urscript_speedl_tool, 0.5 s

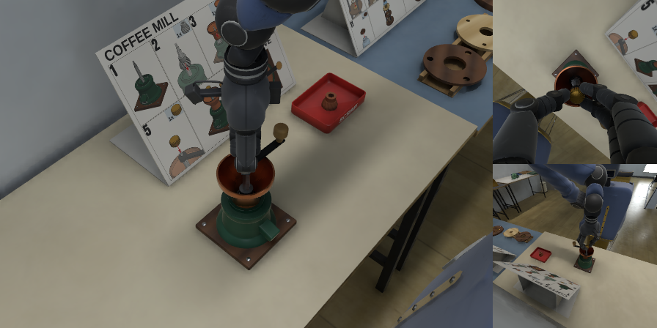R -1 659 567, 0 100 0, -1 0 100, 16, tips 0 -19 176, 15 18 177, -15 20 177. Camera 873, 0 77 64, 100 0 0

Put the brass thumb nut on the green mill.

speedl(in_tool([0.005, 0.002, 0.000, 0.00, 0.01, 1.30]), a=5)
rq_move(254)
set_thumb([0.000, 0.000, 0.000])
set_index([0.000, 0.000, 0.000])
set_middle([0.000, 0.000, 0.000])
